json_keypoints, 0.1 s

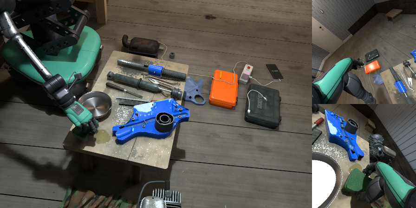R 330 -581 49, 0 0 -100, 90 -43 0, 46, tips 15 13 125, 24 73 125, 6 74 126, -10 41 60, -22 41 54. L 592 -76 426, 0 0 -100, -100 0 0, 96, tips 15 12 123, 21 -106 124, 4 -106 125, -13 -107 122, -28 -104 102. Camera 590 -1219 929, 1 68 -74, 99 8 8
{"right": {"points": [330.2, -581.5, 168.9, 300.3, -566.8, 49.0, 359.8, -595.4, 48.9], "thumb": [15.3, 12.7, 124.7], "index": [24.0, 73.2, 125.3], "middle": [6.4, 74.3, 125.6], "ring": [-9.6, 41.2, 60.3], "little": [-21.6, 40.5, 54.2]}, "left": {"points": [591.8, -76.4, 545.5, 533.7, -76.4, 425.6, 649.7, -76.2, 425.5], "thumb": [15.0, 12.0, 123.1], "index": [21.1, -105.7, 124.2], "middle": [4.0, -106.2, 125.3], "ring": [-12.5, -106.9, 121.5], "little": [-28.1, -104.4, 102.2]}}

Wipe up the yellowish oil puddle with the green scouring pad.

{"right": {"points": [339.4, -582.7, 168.5, 318.3, -567.2, 48.6, 360.5, -597.3, 48.4], "thumb": [15.5, 18.0, 124.4], "index": [23.7, 70.9, 124.9], "middle": [6.4, 72.3, 125.6], "ring": [-9.6, 40.2, 63.3], "little": [-20.6, 39.5, 56.6]}, "left": {"points": [591.7, -76.2, 545.7, 533.6, -76.3, 425.7, 649.6, -76.1, 425.6]}}
